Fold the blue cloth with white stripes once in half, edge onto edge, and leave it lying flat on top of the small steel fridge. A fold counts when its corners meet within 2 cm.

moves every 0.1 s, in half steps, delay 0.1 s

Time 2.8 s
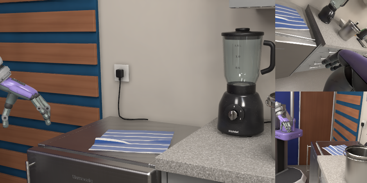C511 R419570525500600500597500525093t515490622i521603619m504605623r487605619l472601598e376530530

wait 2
Ri501500500r500493502l500498501
Ri502500500m501500500r500464501l501481507
Rm502500500r501442485l504457503
Rm502500500r503439464l509439482
Ri501500500r504461461l509451468
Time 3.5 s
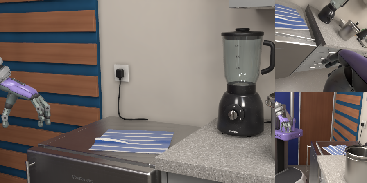C511 R419570525500600500597500525093t515490622i523603619m505605623r487559615l474571605e376530530

Rr503483472l507474470
hold
Rr500499494
R508508523500498500500t500504500i500497501m500496500l501499497
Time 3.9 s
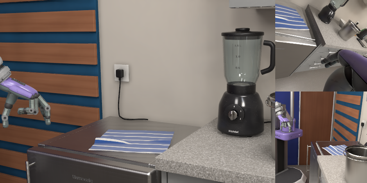C511 R419570525500600500597500525093t515490622i524603619m506605623r491532581l481533574e376530530

R521522557500494500500t500507500i500494502m500493500r500500498
R532534583500490500500t500510500i500491503m500490500
R536538591500488500500t500511500i500492502m500489500
R537538593500488500500t500511500i500491502m500489500
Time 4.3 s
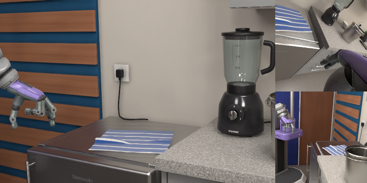C511 R424575536500600500595500530083t515498622i524596621m506597623r491532578l481532571e381535540

R537536593501490498500t500511500i500491501m500489500
R536538591501490498500t500510500i500490501m500489500
R536538591501490498500t500507500i500489500m500489500
R536536591502490501500t500506500i500489500m500489500
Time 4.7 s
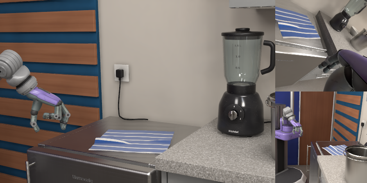C511 R431583555500600499593500537057t515511622i524585623m506583623r491532578l481532571e387542554

R536536591502490501500t500505500i500489500
R536536591501490498500t500506500i500495500m500495500
R535538593501488498500t500507500i500495500m500496500
R535538593501488498500t500504500i500499500m500499500
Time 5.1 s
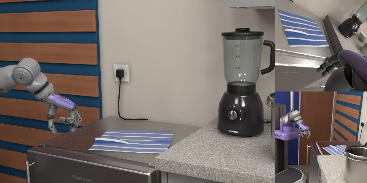C511 R439591573500600499590501543040t515518622i524574623m506573623r491532578l481532571e394548568

R536538591503490499500t500506498i499493499m500494498r500499498l501500499
R536534591503490499500t500500499i500499500m500499500r500500499l501500500
R536534591501490498500t500502500
R536534591501490498500t501510498i500496499m500496499r500500499l501500499
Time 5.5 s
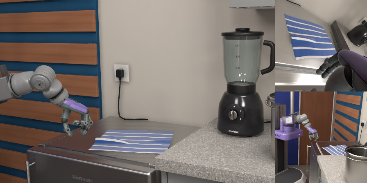C511 R446598591500600500587500550032t515523621i523569623m506570622r491531578l482532570e401554581

R536538591500490500500t502523493i499489498m500489496r500499496l501499497
R534542584502492501500t500499500i500501500m500501500r500500501l500501501
R530544574503494499500t499492503r500500501l500501502
R522542555
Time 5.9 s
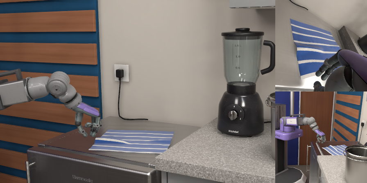C511 R453606609499600500583501555017t516533619i523566622m506566621r492531577l482532569e408561593

R516538542501500498500
R510526525
R504512512i500501500
hold
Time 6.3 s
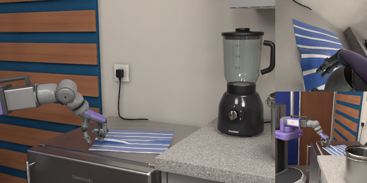C511 R456613616500600500583501555031t515525622i524570623m506570623r492531578l482532570e410565598

hold
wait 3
R499498497
R499496497
hold
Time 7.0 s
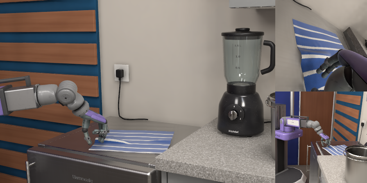C511 R456613616500600500583500555031t515524622i524571623m506570623r492531578l482532570e410566598

hold
hold
R503506499
R505514498
R507518498
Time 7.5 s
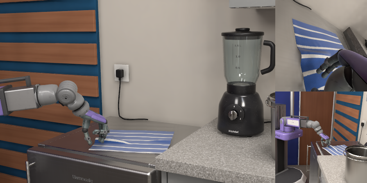C511 R457614616500600500583500555031t515524622i524571623m506570623r492531578l482532570e411567598

R506516500
R504510500
hold
hold
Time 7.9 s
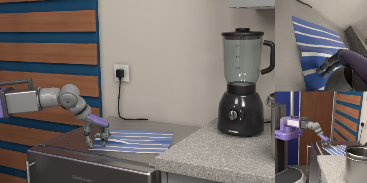C511 R458617616500600500583500555031t515524622i524571623m506570623r492531578l482532570e412569598

hold
R500500500
R500502500
R498506499
R498506499
R498506499
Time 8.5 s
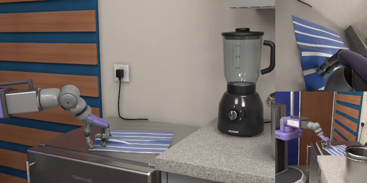C511 R458617616500600500583500555031t515524622i524571623m506570623r492531578l482532570e412569598

hold
Rt500499500
R500506500
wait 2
Rt501500500m500499500
Rt500504500i500497500m500496500
hold
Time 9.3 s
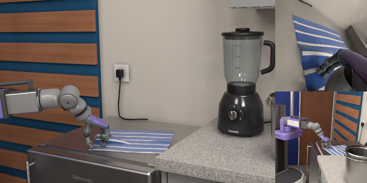C511 R458618616500600500583500555031t515525621i524571623m506570622r492531578l482532570e412569598

Ri500497500m500496500
Rt500503500i500497500m500496500
Ri500497500m500496500
Rt501503500i500496500m500496500
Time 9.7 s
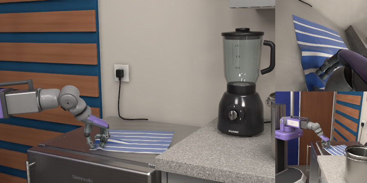C511 R458618616500600500583500555023t514528621i524567623m506565622r492531578l482532570e412570598

Ri500496500m500496500
R501506498t501503501i500496500m500496501
Ri500496500m500496501
Rt500503501i500496500m500496501
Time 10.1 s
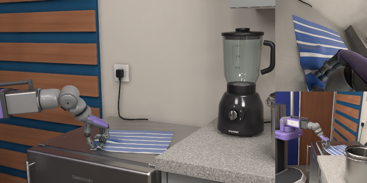C511 R458618616500600500583500555015t515530621i524562623m506560623r492531578l482532570e412570598

Rt500504500i500496499m500495500
Rt500505500i500496499m500495500
R500506500t500505500i500496499m500495500
Ri500501500m500495500
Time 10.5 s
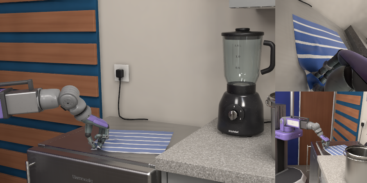C511 R458618616500600500583500555005t515535622i524557622m506553623r492531578l482532570e412569598

Rt500504500m501495500
Rt500504501
Rt500502501m500497500
Rt500499500i500501501m499499500
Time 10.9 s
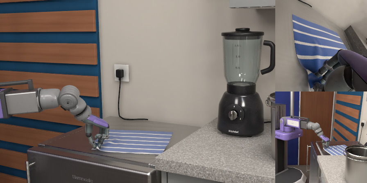C511 R458618616500600500583500555002t515537623i524559622m507550624r492531578l482532570e412569598

Rt500506498i500503501m499495498l501500500
Rt501513495i499499500m499491496r500499496l501499497
R498506499t502520492i499494499m499489494l502499496
Rt502521491i499493498m498488494r500499496
Rr500499496l502500496
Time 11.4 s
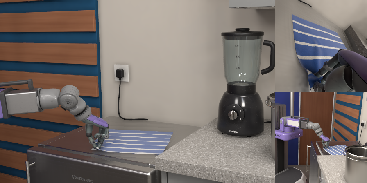C511 R458618617500600500583500555000t516540622i523557622m504549623r492530575l483531567e412569599

Rr500499496l502499496
Rr500499496
Rr500499496l501499496
R500506500r500499496
Rr500499496l500500497
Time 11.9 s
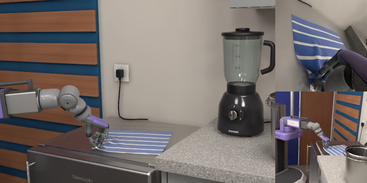C511 R458618616500600500583500555000t519541621i523557621m507548623r492529569l484530560e412569598

Rr500499496
Rr500500496l500501498
hold
Rr500500497l500501499
R500506500r500500497
hold
Rl501500500
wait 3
R500506500
hold
hold
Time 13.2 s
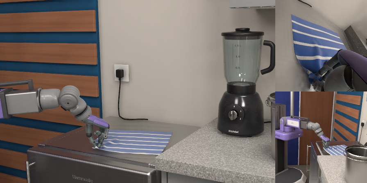C511 R458618617500600500583500555000t519541621i523557621m507547623r492528564l483531556e412570598

hold
R505480498m498491495
R512460496
R526438493501504503500
R541428488499508504500
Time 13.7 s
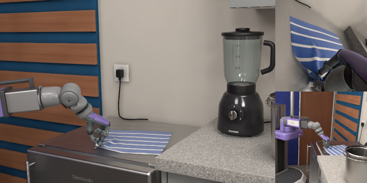C511 R460614616500600500583500555000t519543620i523558622m504546622r492528564l483531556e413566598

R556428483499514504500t499513494
R560438482498518506500
R562452483497526507500
R560464484494532510500
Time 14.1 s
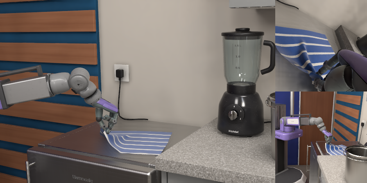C511 R469601613497600499588503548000t518545620i523559622m504544622r492528564l483531556e424555598

R555478485494534510500
R551488485496536511500
R546500487496536511500
R541508488497536514500
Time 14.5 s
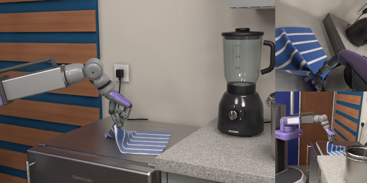C511 R482596610487599498596513524000t518545620i523559622m504544622r492528564l483531556e439548601

R538514489497534514500
R534516490498532512500
R522512493497520507500
R508504497499508504500
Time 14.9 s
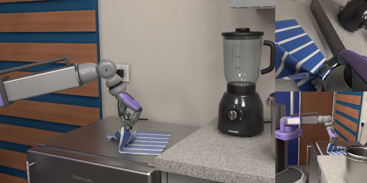C511 R489599608478598501598522501000t518545620i523559622m504544622r492528564l483531556e449549604

hold
R498498499
hold
hold
R506504496499510502500
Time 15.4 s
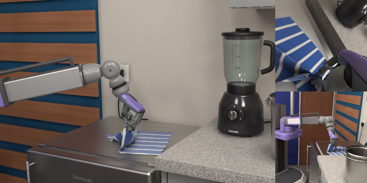C511 R490600608477597500597523500000t518545620i523559622m504544622r492528564l483531556e449549604

R519512490502522507500
R528520487502530511500
R531522486502532511500
R528522487501532509500
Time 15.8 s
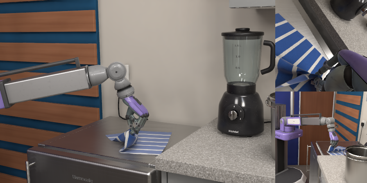C511 R494603606471596506594529483000t518545620i523559622m504544622r492528564l483531556e457551604

R526524489502532507500
R523526490500534506500
R521526491500534504500
R518524492501534503500
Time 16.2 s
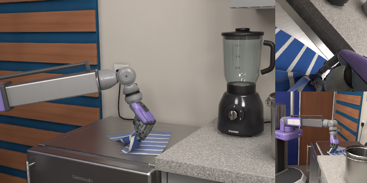C511 R499608605469594513587534465000t518546620i523559622m504544622r492528564l483531556e463554604

R517526494501534503500
R519528495500524500500
R521528495497512497500
R515518495496502494500
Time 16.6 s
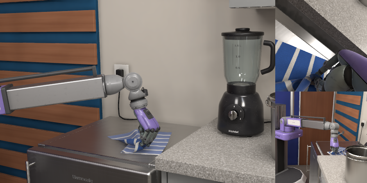C511 R504614604472594519578534448000t518546620i523559622m504544622r492528564l483531556e469560605

R505508498497500497500
hold
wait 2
Rt499511495m501495497r499501499
Rt498502498i499499500m502502499r499500503l500501504
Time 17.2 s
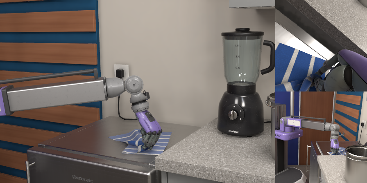C511 R505616603473595518579532448000t518546620i523559622m503544621r492528564l483531556e469562605

Rt497487502i500507501m502517502r499501506l500499508
Rt497479502i500511501m502525502r499502512l500501509
Rt495476503i501511500m502524501l500500506
Rt498486501i500506500m501514500r500502506l500501504
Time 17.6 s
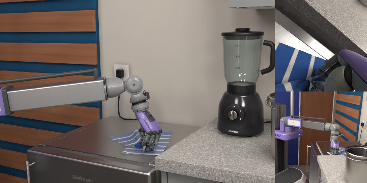C511 R505616603473595518579532448024t516529622i524569623m506567623r491530575l483531565e469562605

Rt499495500i500502500r500501503l500501506
Rm500501500
hold
R498496499
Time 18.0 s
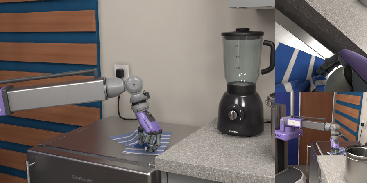C511 R505616603473595518579532448033t515523622i524571623m506572623r491531579l482532570e469561605

hold
hold
R498494499
R498488499
R499478497
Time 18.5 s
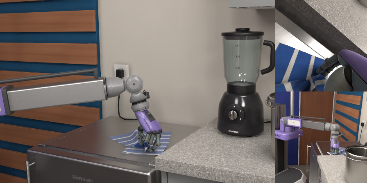C511 R504615604473595518579532448033t515523622i524571623m506572623r491531579l482532570e469561605

R501460496
R497442501499498497500
R486436527497490490500
R473442554495484485500
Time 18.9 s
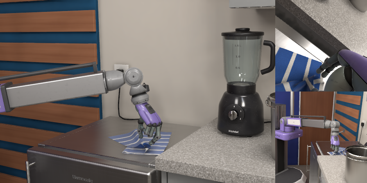C511 R504605605475595516581530449033t515523622i524571623m506572623r491531579l482532570e467553607

R463456580494480483500
R460472592494480483500
R458484599493482484500
R456492599494486487500
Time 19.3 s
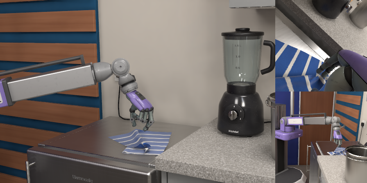C511 R498600620483598510589519459033t515523622i524571623m506572623r491531579l482532570e457549618

R453500595494486487500
R451506595495484485500
R446516591494482483500
R441524582494482483500
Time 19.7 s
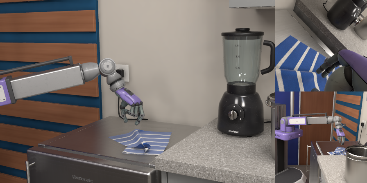C511 R489600639492600504594508468033t515523622i524571623m506572623r491531579l482532570e444551634

R438538562496486488500
R442548540498490493500
R454550514
R468540500
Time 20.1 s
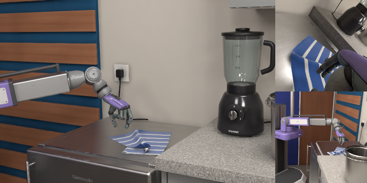C511 R477610650500600500597500476033t515523622i524571623m506572623r491531579l482532570e426562645

R482522495500500500500
R493506495
hold
R499498497
hold
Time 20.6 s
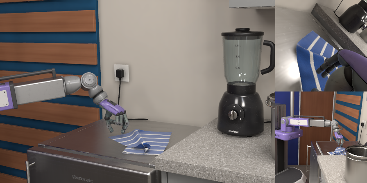C511 R475613650500600500597500476033t515523622i524571623m506572623r491531579l482532570e423565645

R498504499
R496514499
R494522498500502500500
R494522498
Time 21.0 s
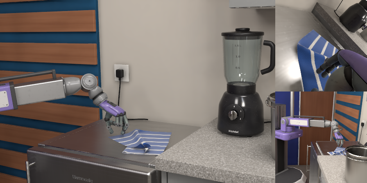C511 R475615650500600500597500476033t515523622i524571623m506572623r491531579l482532570e423566645

R496514499
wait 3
R499498497
R499502497
R499506497
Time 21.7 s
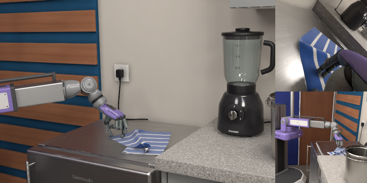C511 R475617650500600500597500475033t515523622i524571623m506572623r491531579l482532570e423569645

R498508499t500501500
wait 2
R501508498t501499501i500498500
Rt501503501i500495500m500496500
Ri500494500
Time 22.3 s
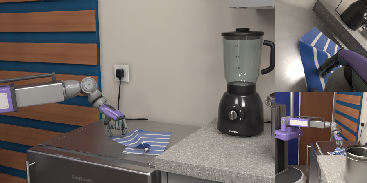C511 R474618650500600500597500475032t515524621i524571623m506571623r491531579l482532570e423569645

Rt500504500i500494500m500495500
R501508498500500500500t500505500i500494499m500495500
R501506498t501500500i500494499m500495500
Ri500495499m500496500
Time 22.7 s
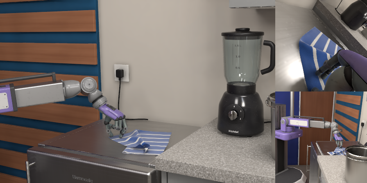C511 R474618650500600500597500475024t514526622i524564623m506566623r491531579l482532570e423569645

Ri500498500m500496500
Ri500499500m500496500
R499508497m500496500
Ri500497499m500496500
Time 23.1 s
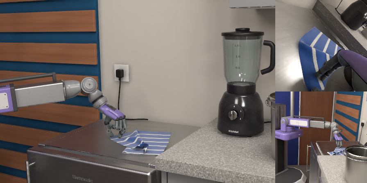C511 R475618650500600500597500475019t515526621i524560622m506561622r491531579l482532570e423569645

R499506497i500496499m500496501
Rm500496500
Ri500502501m500496501
R500508500i500502500m500496500
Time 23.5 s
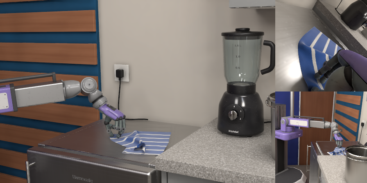C511 R474618650500600500597500475014t515526621i524556621m506555623r491531579l482532570e423569645

Ri500498499m500496500
R498506499i500499500m500496500
Ri500503501m500496501
hold
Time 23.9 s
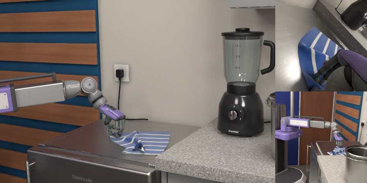C511 R474618650500600500597500475011t515526621i524556621m506549622r491531579l482532570e423569645

R501508498i500499500
Ri500496499
R498506499
Ri500496499
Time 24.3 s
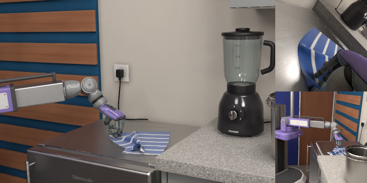C511 R475618650500600500597500476010t515526621i524557622m506545623r491531579l482532570e423569645

Ri500497499
Ri500497499
R501508498i500496499
hold
